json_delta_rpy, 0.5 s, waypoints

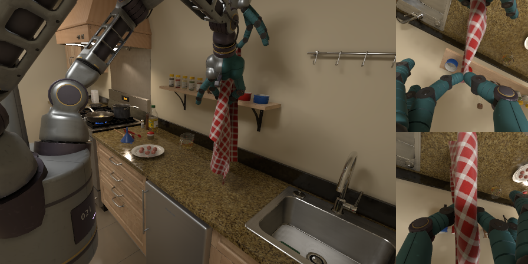R 675 323 534, 18 56 -81, -94 33 2, 0, tips 0 -16 233, 37 124 232, 0 12 236, -37 135 229. L 720 440 783, 29 29 -91, -92 35 -19, 0, tips 0 18 231, 37 -125 232, 0 -8 234, -37 -124 232. Camera 541 -620 669, 2 95 -31, 100 0 7

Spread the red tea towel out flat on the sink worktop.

{"right": {"position": {"x": -26.4, "y": -57.8, "z": 22.9}, "rotation": {"roll": -12.6, "pitch": 4.2, "yaw": -15.2}, "thumb": {"thumb_x": 0.0, "thumb_y": 13.1, "thumb_z": -5.2}, "index": {"index_x": 0.0, "index_y": -0.1, "index_z": 0.1}, "middle": {"middle_x": 0.0, "middle_y": -21.2, "middle_z": -9.2}, "ring": {"ring_x": 0.0, "ring_y": 7.2, "ring_z": -4.9}}, "left": {"position": {"x": 50.9, "y": -17.2, "z": -43.3}, "rotation": {"roll": 0.8, "pitch": 6.9, "yaw": -14.7}, "thumb": {"thumb_x": 0.0, "thumb_y": -8.6, "thumb_z": -3.7}, "index": {"index_x": 0.0, "index_y": -0.7, "index_z": -0.9}, "middle": {"middle_x": 0.0, "middle_y": 14.5, "middle_z": -6.9}, "ring": {"ring_x": 0.0, "ring_y": -0.6, "ring_z": -0.8}}}
